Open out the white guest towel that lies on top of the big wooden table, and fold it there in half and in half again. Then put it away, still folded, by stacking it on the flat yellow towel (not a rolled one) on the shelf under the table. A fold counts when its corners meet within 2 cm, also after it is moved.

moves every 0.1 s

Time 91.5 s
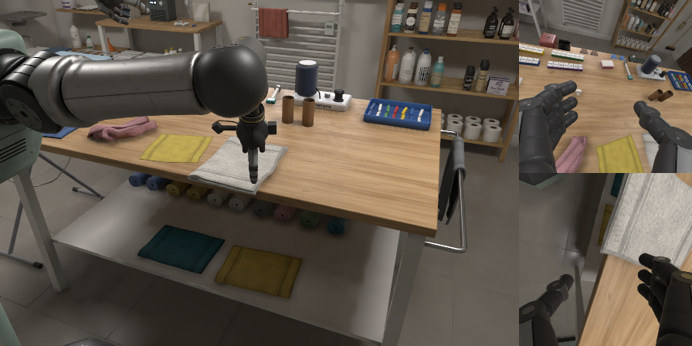C531 R495626478501595531501469595087t500447645i523552647m500552647r477552647e489542384 L398554597549555568587480454076t500548645i523454647m500454647r477454647e293499523

R488515501500511506500e504525502
R485515503500510506500e505528505
R483514506500509505500e505526507
R482512509500507504500e505521512
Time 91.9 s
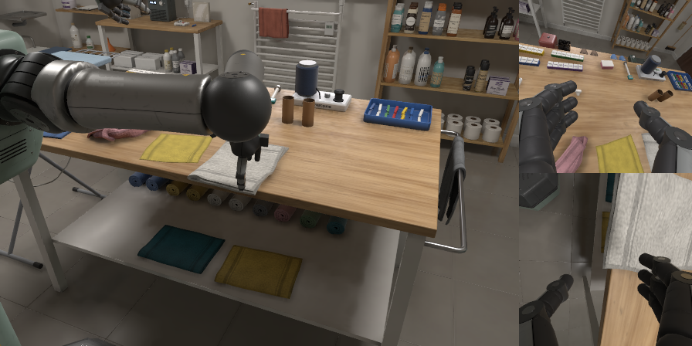C531 R489633481497595531518470594087t500447645i523552647m500552647r477552647e491552385 L398554597549555568587480454076t500548645i523454647m500454647r477454647e293500523

R480513510500507504500
R480509512500506504500
R481508512499505503500e505517517 Le503501501
R482506512499504502500e505512519
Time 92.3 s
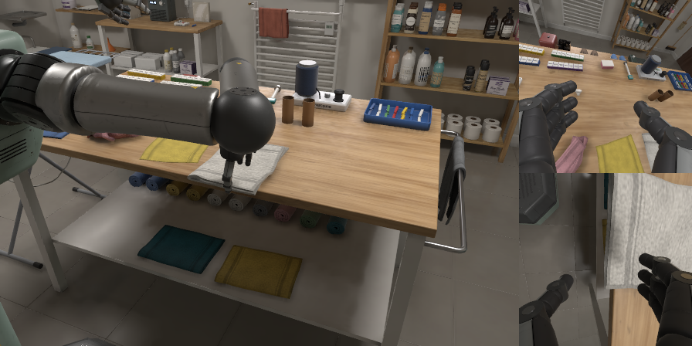C531 R481638485495595530527472592087t500447645i523552647m500552647r477552647e492559390 L398554597548555568587480454076t500548645i523454647m500454647r477454647e293500523

R481505514499504501500e506510524
R482504514499504500500e505508523
R484502512499503500500e504505522
R486500511498502499500e504503520
